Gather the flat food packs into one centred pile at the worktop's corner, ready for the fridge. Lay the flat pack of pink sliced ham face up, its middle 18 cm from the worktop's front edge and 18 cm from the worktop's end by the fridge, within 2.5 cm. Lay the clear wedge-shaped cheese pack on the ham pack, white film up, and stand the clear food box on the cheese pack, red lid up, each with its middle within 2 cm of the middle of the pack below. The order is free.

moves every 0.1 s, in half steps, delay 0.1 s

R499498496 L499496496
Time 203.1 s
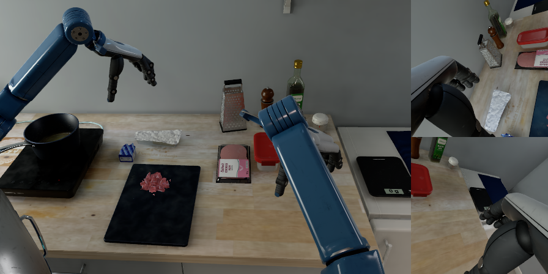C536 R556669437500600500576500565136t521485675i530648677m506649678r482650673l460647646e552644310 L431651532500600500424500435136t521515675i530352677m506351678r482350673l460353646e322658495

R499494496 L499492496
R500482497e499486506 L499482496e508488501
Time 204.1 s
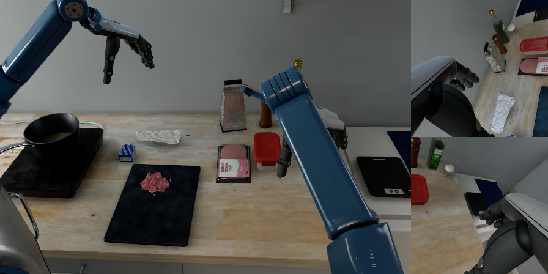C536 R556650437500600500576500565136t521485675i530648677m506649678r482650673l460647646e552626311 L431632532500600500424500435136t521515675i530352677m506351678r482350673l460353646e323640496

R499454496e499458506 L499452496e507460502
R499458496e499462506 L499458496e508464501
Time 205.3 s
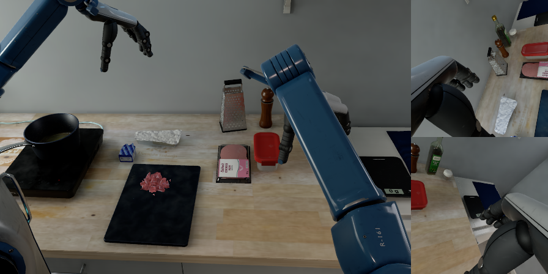C536 R556642436500600500576500565136t521485675i530648677m506649678r482650673l460647646e552616310 L431623532500600500424500435136t521515675i530352677m506351678r482351673l460353646e322631495

Li503500500m502500500r502581472l506560504
Lm503500500r503582436l510587472
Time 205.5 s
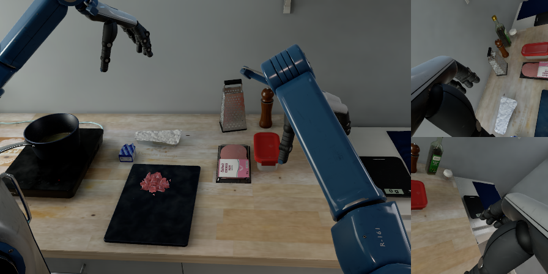C536 R556642436500600500576500565136t521485675i530648677m506649678r482650673l460647646e552616310 L431623532500600500424500435136t521515675i531352677m506351678r482374673l461365651e322631495

Lr503550428l508567436
Lr501513453
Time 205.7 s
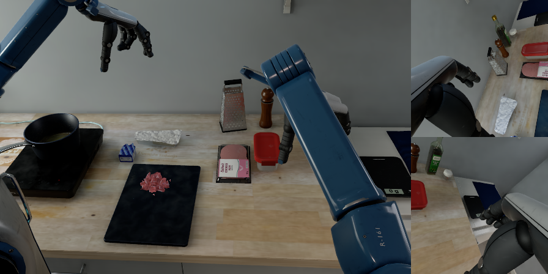C536 R556642437500600500576500565136t521485675i530648677m506649678r482650673l460647646e552616310 L431623532500600500424500434136t521516675i533352677m509351678r485443612l470444619e322631495

Li501500500r501501484l501502470
Lr500499496l500498490
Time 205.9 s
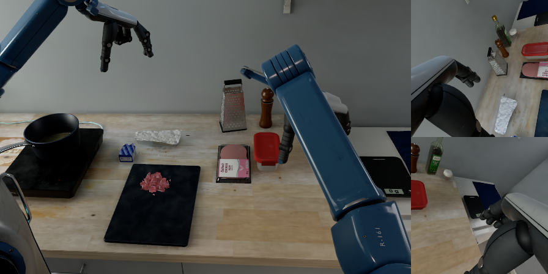C536 R556642437500600500576500565136t521485675i530648677m506649678r482650673l460647646e552616310 L431623532500600500424500434136t521516675i533352677m509351678r485443597l470446592e322631495

R504498495 L504500495r500499498
R513498487 L517508492l500499496
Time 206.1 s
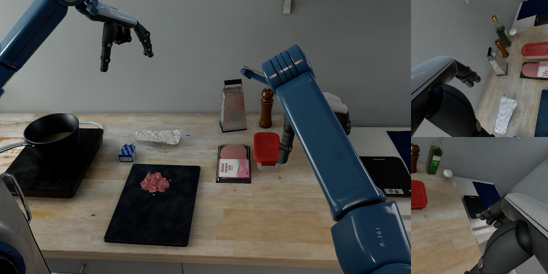C536 R556642436500600500576500565136t521485675i530648677m506649678r482650673l460647646e552616310 L431623532500600500424500435136t521516675i534352677m509351678r486443595l470445586e322631495

R527498476 L532522486500502500500r500500499
R545498460 L552540475501506502500
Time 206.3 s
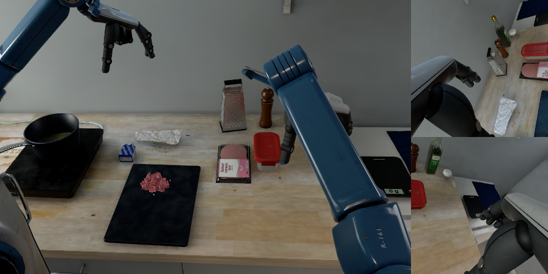C536 R558642435500600500576500565136t521485675i530648677m506649678r482650673l460647646e552616308 L434626531500600499424500435136t521516675i534352677m509351678r486443594l469444585e324632496

R557500449 L567556469503512500500
R565498440 L582566465504518502500
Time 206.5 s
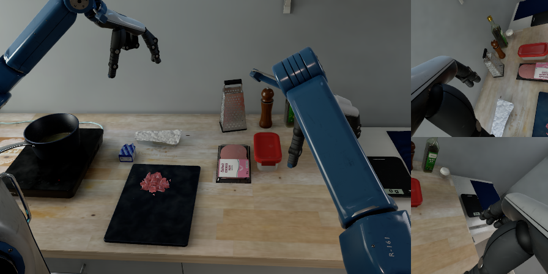C536 R562642431500600499576500565136t521485675i530648677m506649678r482650673l460647646e553616306 L438630529499600500423499437136t521516675i534352677m509351678r486443594l469444585e326634496

R568498438 L586568467504522502500
R571496438 L586566464504524502500
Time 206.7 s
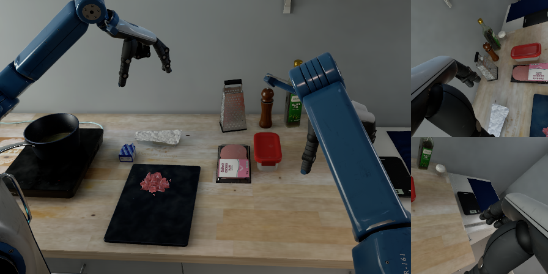C536 R571642424500600500575500566136t521485675i530648677m506649678r482650673l460647646e554615296 L449639525498600501417499444136t521516675i534352677m509351678r486443594l469444585e334640495

R571496438 L583564464506526501500
R568494440 L583562464506526498500
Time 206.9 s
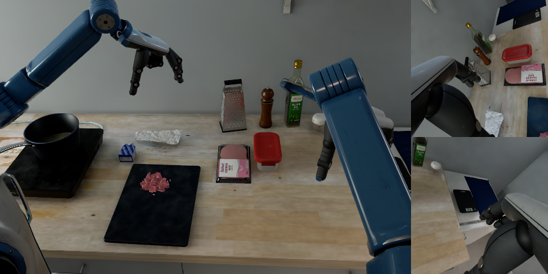C536 R578642418500600500575500566136t521485675i530648677m506649678r482650673l460647646e554615290 L458646522497600503413499452136t521516675i534352677m509351678r486443594l469444585e340643495

R560496446e498506464 L582564465504526499500
R545498460 L583568464504526499500
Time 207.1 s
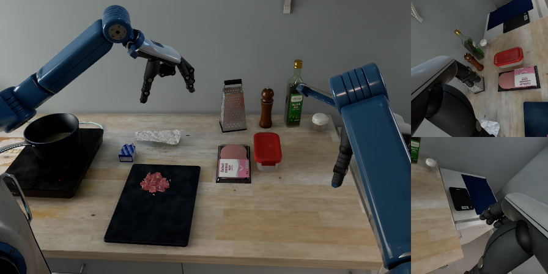C536 R585641413500600500575500566136t521485675i530648677m506649678r482650673l460647646e554615285 L466652519497600504408499460136t521516675i534352677m509351678r486443594l469444585e345647494

R529498472 L583572464504526499500
R513498485 L582572465506526498500
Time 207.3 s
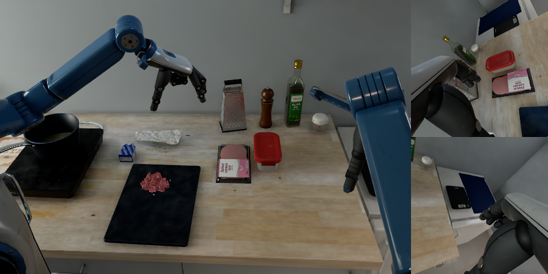C536 R588642410499600500576501565136t521485675i530648677m506649678r482650673l460647646e553615283 L475660515497600506405499469136t521516675i534352677m509351678r486443594l469444585e351650492

L578570467506526498500
L580566469506526498500
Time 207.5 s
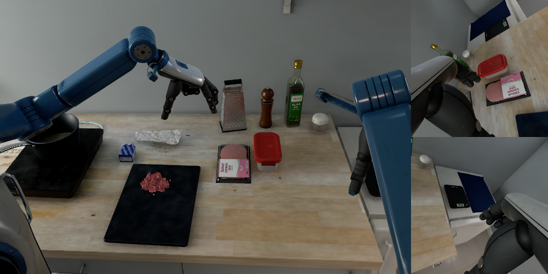C536 R589642409499600500576500565136t521485675i530648677m506649678r482650673l460647646e553615282 L482665513497600508403499475136t521516675i534352677m509351678r486443594l469444585e354652492

L581566471506526498500
L582566472505526496500
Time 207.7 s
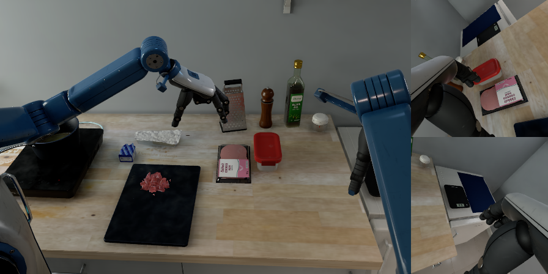C536 R589641409500600500576500565136t521485675i530648677m506649678r482650673l460647646e553615282 L492674509497599510401498487136t521516675i534352677m509351678r486443594l469444585e363656489

L578570473505526496500
L572570472505524496500
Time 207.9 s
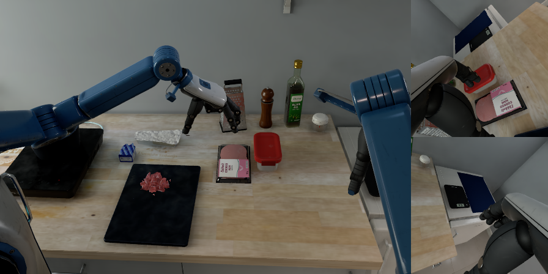C536 R589642409500600500576500565136t521485675i530648677m506649678r482650673l460647646e553615282 L498679507498599511400499494136t521516675i534352677m509351678r486443594l469444585e366657488

L565572473505522496500
L559572475505516496500
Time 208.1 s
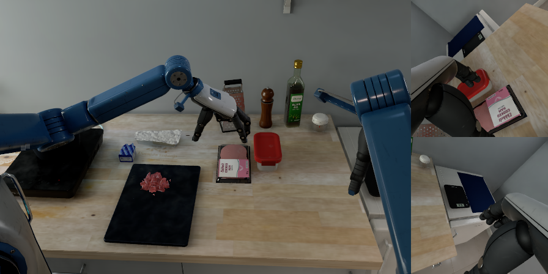C536 R589642409500600500576500565136t521485675i530648677m506649678r482650673l460647646e553615282 L506687504499599512400498502136t521516675i534352677m509351678r486443594l469444585e372659486

L548570481
L531558488502502496500
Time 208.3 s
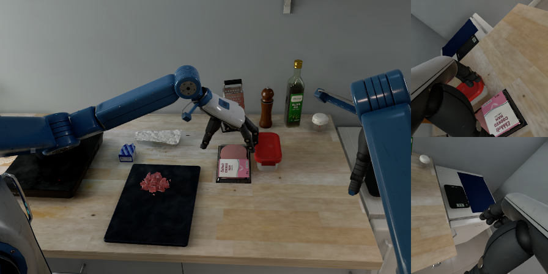C536 R589642409500600500576500565136t521485675i530648677m506649678r482650673l460647646e553615282 L513696502500599514400498508136t521516675i534352677m509351678r486443594l469444585e379663482

L515542496
L502520499
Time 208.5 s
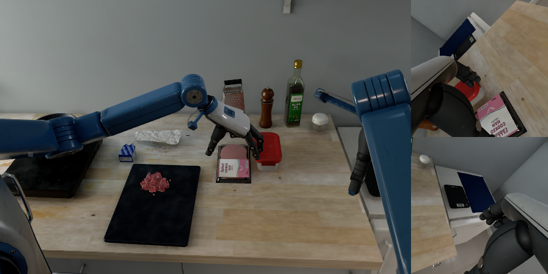C536 R589642409500600500576500565136t521485675i530648677m506649678r482650673l460647646e553615282 L515700501500599514400499508136t521516675i534352677m509351678r486443594l469444585e380664481

L496506501
L496498501
